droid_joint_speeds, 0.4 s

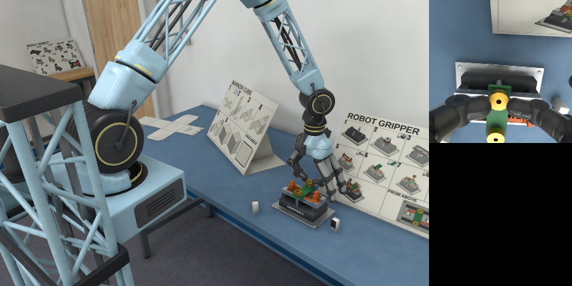R joints 9 42 -17 114 25 28 52, 604 -234 96, -1 0 -100, -11 -99 0, 17, tips 0 -23 158, 30 95 176, 0 17 161, -30 95 176. Torso joints 580. Base. Camera -289 -628 717, 67 60 -44, 64 -77 -6

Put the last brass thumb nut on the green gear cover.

[-0.34, 0.11, -0.44, 0.00, 0.61, 0.16, 1.46, 0.99, 0.000, 0.000, 0.000, 0.000, 0.000, 0.000, 0.000, 0.000, 0.000, 0.000, 0.000, 0.000, 0.000, 0.000, 0.000, 0.000]
